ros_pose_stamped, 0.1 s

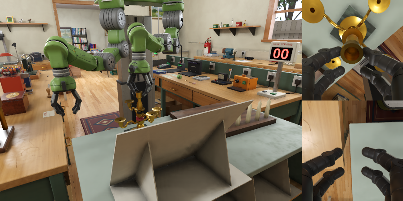R 372 -509 1030, 0 0 -100, 0 100 0, 29, tips 18 -23 147, 18 22 147, -18 22 147, -18 -22 147. L 426 -197 1076, 1 0 -100, -72 -69 0, 28, tips 19 21 147, 18 -23 146, -18 -21 147, -18 21 146. Base. Camera 1176 -513 1321, -85 42 -33, 45 89 -2
right_pose: {position: {x: 0.3716, y: -0.5087, z: 1.0300}, orientation: {x: 0.000, y: -1.000, z: 0.000, w: 0.001}}
right_gripper: {position: 0.0292}
right_thumb: {thumb_x: 0.0184, thumb_y: -0.0228, thumb_z: 0.1467}
right_index: {index_x: 0.0184, index_y: 0.0225, index_z: 0.1466}
right_middle: {middle_x: -0.0184, middle_y: 0.0225, middle_z: 0.1466}
right_ring: {ring_x: -0.0184, ring_y: -0.0224, ring_z: 0.1466}
left_pose: {position: {x: 0.4257, y: -0.1974, z: 1.0756}, orientation: {x: -0.919, y: 0.394, z: -0.003, w: 0.002}}
left_gripper: {position: 0.0280}
left_thumb: {thumb_x: 0.0188, thumb_y: 0.0207, thumb_z: 0.1466}
left_index: {index_x: 0.0184, index_y: -0.0233, index_z: 0.1465}
left_middle: {middle_x: -0.0184, middle_y: -0.0207, middle_z: 0.1468}
left_ring: {ring_x: -0.0184, ring_y: 0.0213, ring_z: 0.1464}
base: {forward: 0.0000, left: 0.0000, turn_left: 0.000}

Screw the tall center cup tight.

right_pose: {position: {x: 0.3719, y: -0.5086, z: 1.0298}, orientation: {x: 0.000, y: -1.000, z: 0.000, w: 0.001}}
right_gripper: {position: 0.0296}
right_thumb: {thumb_x: 0.0184, thumb_y: -0.0232, thumb_z: 0.1461}
right_index: {index_x: 0.0184, index_y: 0.0226, index_z: 0.1466}
right_middle: {middle_x: -0.0184, middle_y: 0.0226, middle_z: 0.1466}
right_ring: {ring_x: -0.0184, ring_y: -0.0226, ring_z: 0.1466}
left_pose: {position: {x: 0.4258, y: -0.1974, z: 1.0755}, orientation: {x: -0.918, y: 0.396, z: -0.002, w: 0.001}}
left_gripper: {position: 0.0084}
left_thumb: {thumb_x: 0.0188, thumb_y: 0.0007, thumb_z: 0.1376}
left_index: {index_x: 0.0184, index_y: 0.0077, index_z: 0.1325}
left_middle: {middle_x: -0.0184, middle_y: 0.0093, middle_z: 0.1318}
left_ring: {ring_x: -0.0184, ring_y: -0.0077, ring_z: 0.1324}
base: {forward: -0.0001, left: -0.0001, turn_left: 0.000}
